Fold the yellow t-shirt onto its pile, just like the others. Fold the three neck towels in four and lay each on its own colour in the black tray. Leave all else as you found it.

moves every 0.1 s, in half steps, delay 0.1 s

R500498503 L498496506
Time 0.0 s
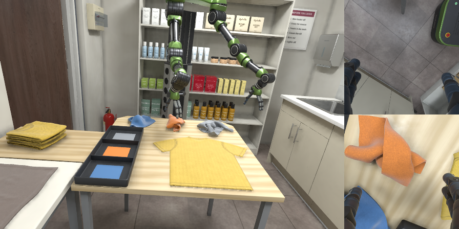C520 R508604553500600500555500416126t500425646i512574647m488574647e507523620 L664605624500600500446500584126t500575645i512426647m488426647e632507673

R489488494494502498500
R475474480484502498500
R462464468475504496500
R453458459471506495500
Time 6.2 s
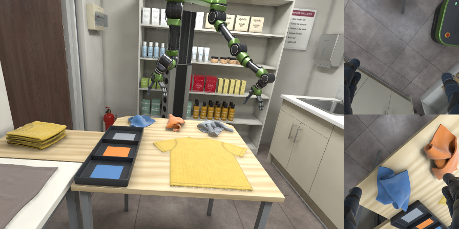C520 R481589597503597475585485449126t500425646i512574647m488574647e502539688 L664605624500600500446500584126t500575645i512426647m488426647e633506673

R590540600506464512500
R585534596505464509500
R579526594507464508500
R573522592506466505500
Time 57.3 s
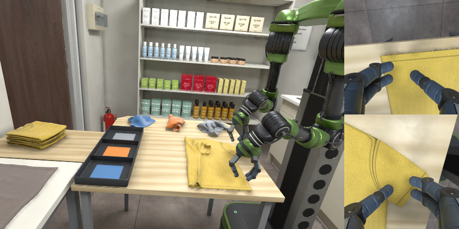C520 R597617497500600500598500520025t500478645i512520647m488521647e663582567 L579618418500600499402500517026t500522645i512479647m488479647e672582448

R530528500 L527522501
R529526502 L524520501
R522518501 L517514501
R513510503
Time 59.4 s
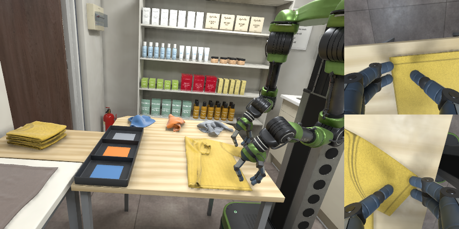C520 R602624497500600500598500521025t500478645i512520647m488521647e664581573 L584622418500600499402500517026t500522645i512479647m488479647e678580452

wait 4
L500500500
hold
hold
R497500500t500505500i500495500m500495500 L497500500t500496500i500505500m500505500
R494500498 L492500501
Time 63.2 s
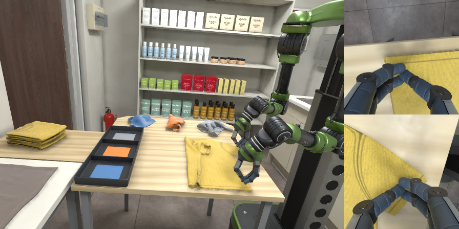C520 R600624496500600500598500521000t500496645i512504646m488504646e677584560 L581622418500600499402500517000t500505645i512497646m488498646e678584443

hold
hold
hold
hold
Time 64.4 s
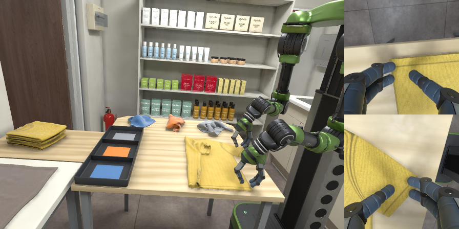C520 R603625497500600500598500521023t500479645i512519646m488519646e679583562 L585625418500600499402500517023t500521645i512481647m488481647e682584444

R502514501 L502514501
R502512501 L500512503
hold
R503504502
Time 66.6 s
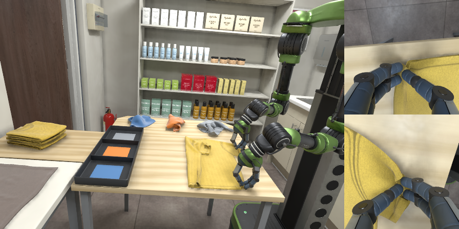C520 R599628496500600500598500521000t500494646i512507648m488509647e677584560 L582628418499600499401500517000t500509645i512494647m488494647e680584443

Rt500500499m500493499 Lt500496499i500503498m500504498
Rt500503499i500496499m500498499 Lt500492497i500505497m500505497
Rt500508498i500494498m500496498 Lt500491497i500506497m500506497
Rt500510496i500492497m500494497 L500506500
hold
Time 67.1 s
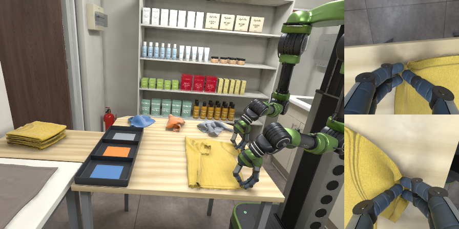C520 R600628496500600500598500521000t500494646i512506648m488507647e677584560 L582628418499600499401500517000t500509645i512495647m488496647e680584443

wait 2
Rt500511495i500491496m500492497 Lt500490496i500508496m500508496
R502506501t500518490i500485492m500486493 L500504500t500483492i500514494m500514493
R502504501t500526484i500479488m500480489 L500502500t500475486i500520489m500520489
R502502501i500479489 L500500500m500520489
R499498502m500480490 L498496499t500476486i500520489
R497492500 L497492498
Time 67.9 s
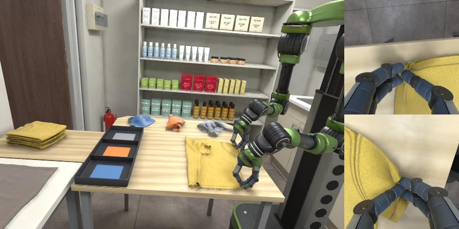C520 R599628496500600500598500521000t500496645i512505647m488506646e677584560 L582628418500600500401500517000t500508645i512495647m488496647e680584443

R494488501 L494488498
R492482501 L494486498
R482472501 L490482500
R472462501 L489480501
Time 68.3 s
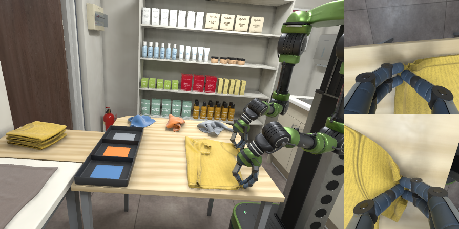C520 R599627496500600500598500521000t500496645i512505647m488506646e677584559 L581627418500600500402500517000t500508645i512495647m488496647e679584443

R463456499 L487478500
R460456499 L487478500
R459454501 L486478499
R463456502 L486478499
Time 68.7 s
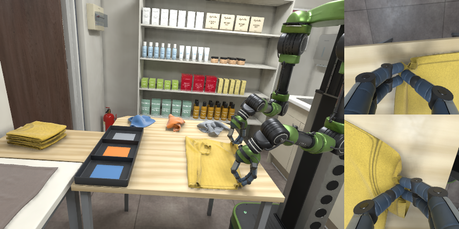C520 R593621496500600500598500521000t500496645i512505647m488506646e674584556 L579624418500600499402500517000t500508645i512495647m488496647e677584442

R473466502 L489484501
R486480502 L494490501
hold
hold
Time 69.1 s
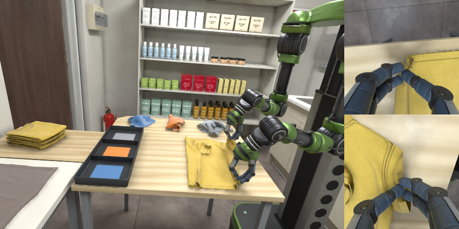C520 R588615496500600500598500521000t500496645i512505647m488506646e670585552 L577621418500600499402500517000t500508645i512495647m488496647e674585441

hold
hold
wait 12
R484484501 L496496502
R468470503 L490492500
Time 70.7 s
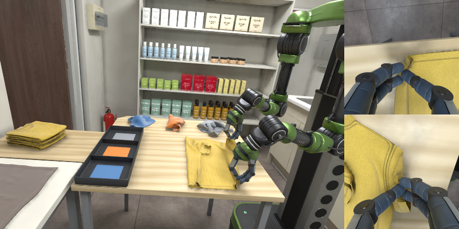C520 R588615496500600500598500521000t500496645i512505647m488506646e669585552 L576621418500600499402500517000t500508645i512495647m488496647e674585441

R453460502 L486490499
R446458501 L484488501
R442458503 L483488499
R442460506 L484488501
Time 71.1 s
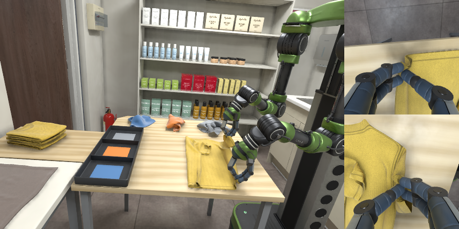C520 R582610496500600500598500521000t500496645i512505647m488506646e664585548 L574620418500600500401500517000t500508645i512495647m488496647e672585441

R444474507 L484492498
R448490505 L484498498
R448502503 L484502498
R446508501 L484504501
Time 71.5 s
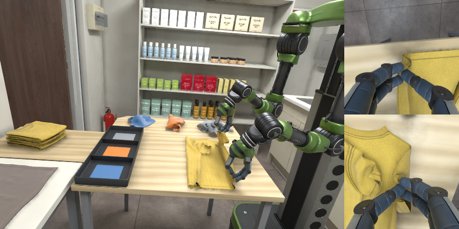C520 R573606497500600500598500521000t500496645i512505647m488505646e657584544 L572619418500600499402500517000t500508645i512495647m488496647e669585440

R446510501 L484504501
R446514501 L483504502
R449520504 L483506502
R452528503 L483508502
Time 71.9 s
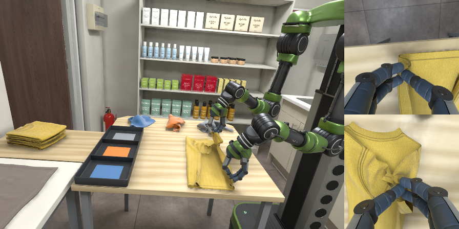C520 R564607497500600500598500521000t500496645i512505647m488505646e651583541 L569620418500600500402500517000t500508645i512495647m488496647e667585439

R455532503 L484510501
R455536503 L484510501
R456536501 L486510499
R459536501 L486510499
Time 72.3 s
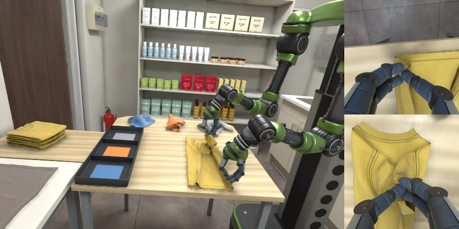C520 R557612497500600500598500521000t500496645i512505647m488505646e647582539 L566622418500600500401500517000t500508645i512495647m488496647e664585438

R467534500 L487512500
R474530498 L490512503
R480528497 L493512502
R482528497 L493512502
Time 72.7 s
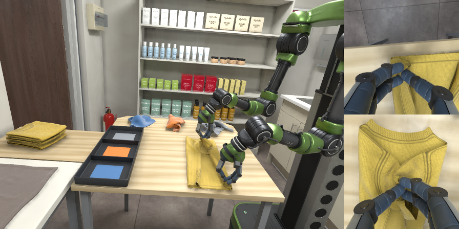C520 R551618497500600500598500521000t500496645i512505647m488505646e643581538 L564623417500600500402500517000t500508645i512495647m488496647e663584438

R484528498 L493510502
R486528499 L492508501
R490520500
hold
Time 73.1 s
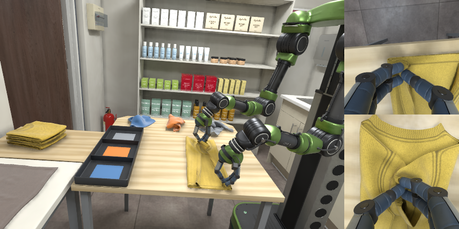C520 R548622497500600500598500521000t500496645i512505647m488505646e642580538 L562625418500600499402500517000t500508645i512495647m488496647e662584438

hold
hold
hold
hold
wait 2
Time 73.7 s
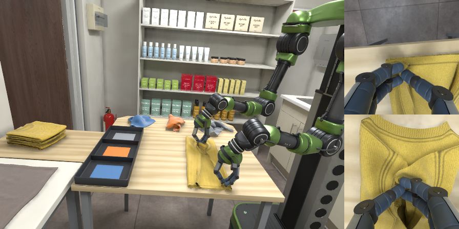C520 R547624496500600500598500521000t500497645i512505647m488505646e641580537 L562626418500600499402500517000t500508645i512495647m488496647e661584438

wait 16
R500498500t500521487i500482490m500483491 L499498502t500478487i500518490m500517490
R497498500t500508494i500493495m500494496 L497498500t500490494i500507495m500506495
R496498499t500491499i500508499m500508499 L494498501t500506499i500492499m500491499
R491498498t500484501i500514500m500513500 L493498500t500512501i500486500m500485500
R484496498t500482502i500515501m500514501 L484496501t500514502i500486501m500484501
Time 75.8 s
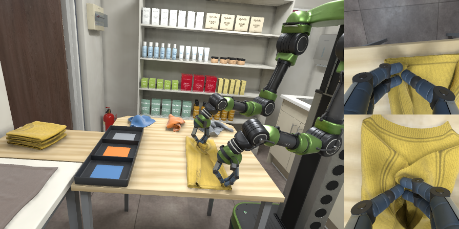C520 R546624496500600500598500521000t500493644i512508645m488509645e641580537 L561626418500600499402500517000t500510644i512492645m488493645e661584437

R477494497t500489501i500510501m500509501 L477496500t500509501i500491501m500490501
R471494498t500497500i500503500m500503500 L470496502t500503500m500497500
R470492497 L469494504
R472482501 L469480504i500501500
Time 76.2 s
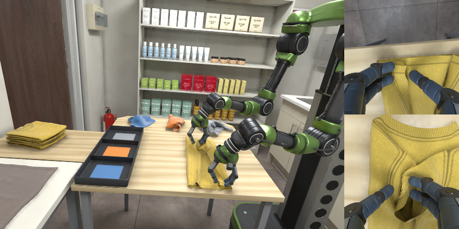C520 R543623496500600500598500521023t500479645i512520646m488519646e638579536 L557625417500600499402500517023t500521645i512480647m488481646e658584437

R475468503 L472464504i500501500
R480456507 L474452505
R484450511 L478446506
R496442528 L490440510
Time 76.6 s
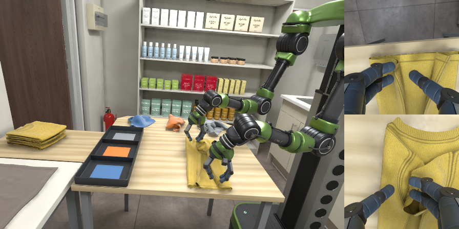C520 R539619496500600500598500521022t500480645i512519646m488519646e634577535 L553620418500600499402500517022t500521645i512481647m488481646e653583436

R513436548 L505432514
R527430564 L517426518
R533430566 L524426518
R526446548 L519444515
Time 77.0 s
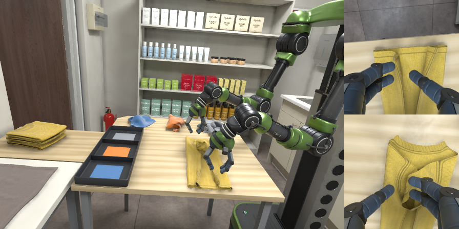C520 R540609503500600500598500521022t500480645i512519646m488519646e634578537 L553610420500600499402500517022t500521645i512481647m488481646e650583435

R516468528500502500500
hold
hold
hold
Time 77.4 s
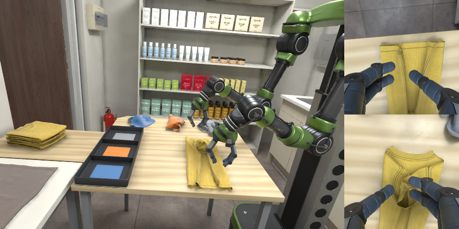C520 R542604507499600500598501520022t500480645i512519646m488519646e636579539 L555605421500600499401500517022t500521645i512481647m488481646e650583436

hold
hold
hold
L504498501
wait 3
R529516489500498500500t500503500i500497500m500497500
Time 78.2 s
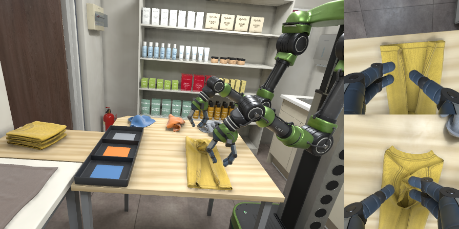C520 R542604507500600500598500520022t500480645i512519646m488519646e636579539 L555605421500600499402500517022t500521645i512481647m488481646e650583436

R554534476500500500500t500504500i500496500
R576548463t500504500i500496500m500496500
R583552458500502500500t500504500i500496500m500496500
R583552455t500504500i500496500
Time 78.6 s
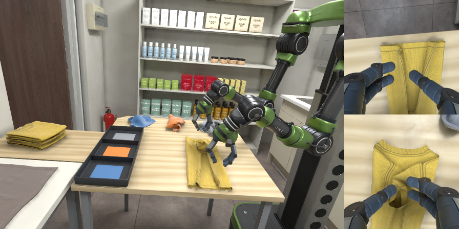C520 R550609504500600500598500520015t500484645i512516646m488516646e641580539 L555605421500600499402500517022t500521645i512481647m488481646e650583436

R577552459500502500500t500504500i500496500m500496500
R560550465t500503500i500496500
R539546472t500501500i500499500m500499500
R523542477t500507497i500495498m500495498
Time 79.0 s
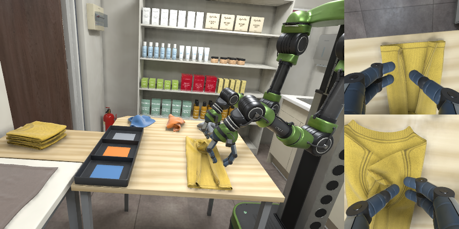C520 R561617497500600500598500519006t500488645i512511646m488512646e651583541 L555605421500600499402500517022t500521645i512481647m488481646e650583436

R515540481t500502500i500499500m500499500
R501528486t500506498i500495499m500496499
R490516490t500509496i500493497m500493498
R480506493t500499501i500501501m500501501
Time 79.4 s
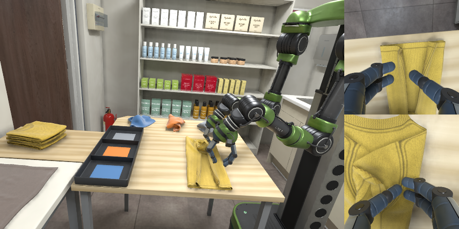C520 R562623494500600500598500519000t500493644i512508645m488509645e653583541 L555605421500600499402500517022t500521645i512481647m488481646e650583436

R476504494t500494503m500503502
R475502496
R474500495
R469500494
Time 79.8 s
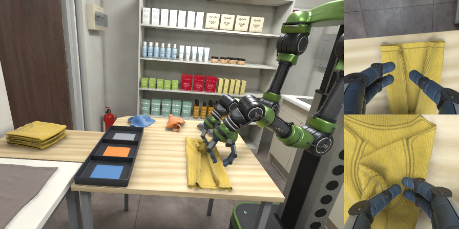C520 R559624493500600500598500519002t500490645i512509646m488510647e650583540 L555605421500600499402500517022t500521645i512481647m488481646e650583436

R463498492
R458498493
R456500494
R454500495
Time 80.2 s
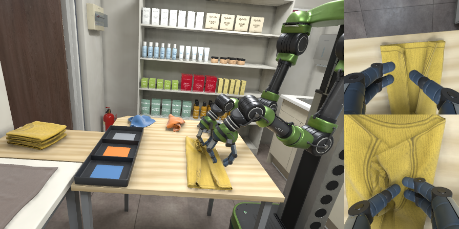C520 R553624492500600500598500519003t500490645i512509647m488510647e645581538 L555605421500600499402500517022t500521645i512481647m488481646e650583436

R454502495
R452500493
R455500493
R455498493
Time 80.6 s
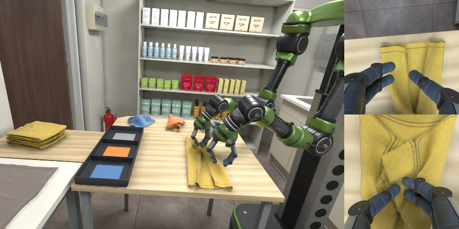C520 R545624491500600500598500519003t500490645i512509647m488510647e639579535 L555605421500600499402500517022t500521645i512481647m488481646e650583436

R456496494
R462486496t500499500
R467474500
R472464501
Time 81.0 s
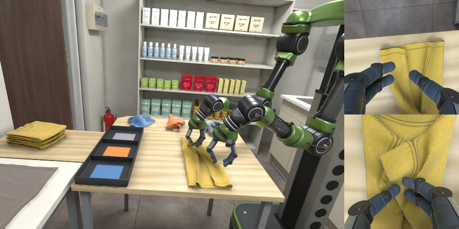C520 R538623490500600500598500519003t500489645i512509647m488510647e633576532 L555605421500600499402500517022t500521645i512481647m488481646e650583436

R476454502
R489438511
R501422521
R511412531
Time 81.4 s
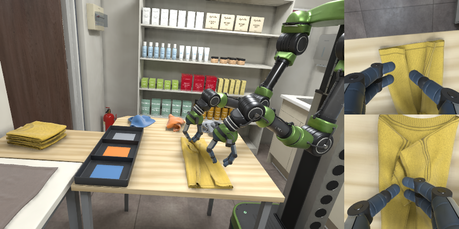C520 R535616490500600500598500519004t500489646i512509647m488510647e629574531 L555605421500600500402500517022t500521645i512481647m488481646e650583436

R515412537
R511432529
hold
hold
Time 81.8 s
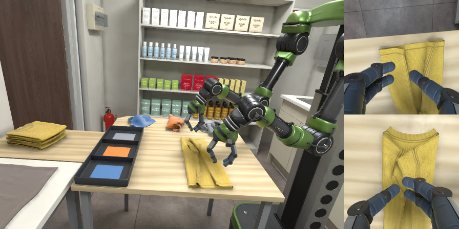C520 R536604495499600500598501519004t500489646i512509647m488510647e629575532 L555605421500600500402500517022t500521645i512481647m488481646e650583436

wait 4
R503498502
hold
R503498502
hold
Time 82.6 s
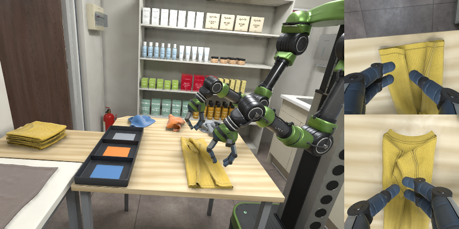C520 R537602495500600500598500519004t500489646i512509647m488510647e629575533 L555605421500600499402500517022t500521645i512481647m488481646e650583436

hold
R498516493500502500500t500493500i500508500m500507500
R489536484
R483550479i500506500
R480556477500502500500
R478558476
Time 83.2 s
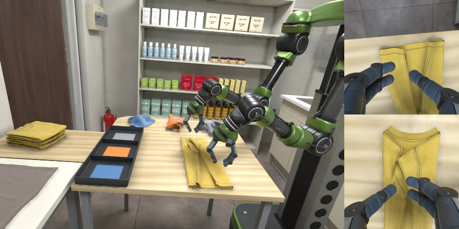C520 R535606494500600500598500519016t500482646i512516647m488516647e628574532 L555605421500600499402500517022t500521645i512481647m488481646e650583436

R478558476
R485552481
R493544490
R500538497
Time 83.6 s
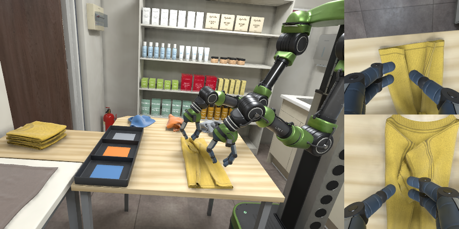C520 R532616490500600500598500518018t500482646i512517647m488517647e626573530 L555605421500600499402500517022t500521645i512481647m488481646e650583436

R502536501
R503536502
R502534504
R502524504
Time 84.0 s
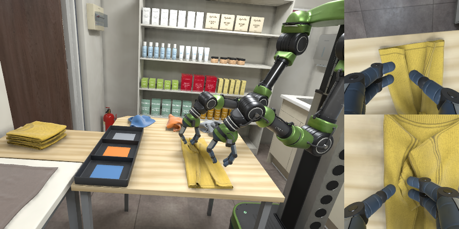C520 R531622489500600500598500518018t500482646i512517647m488517647e626573530 L555605421500600499402500517022t500521645i512481647m488481646e650583436

hold
hold
hold
hold
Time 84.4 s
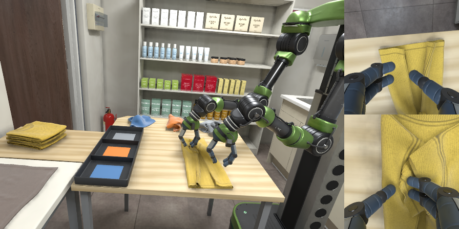C520 R531625490500600500598500518018t500482646i512517647m488517647e627573530 L555605421500600499402500517022t500521645i512481647m488481646e650583436

R504500501t500505500i500495500m500495500
hold
R507500500t500505500i500495500m500495500
Rt500505500i500495500m500494500
R506500502t500505500i500495500m500495500
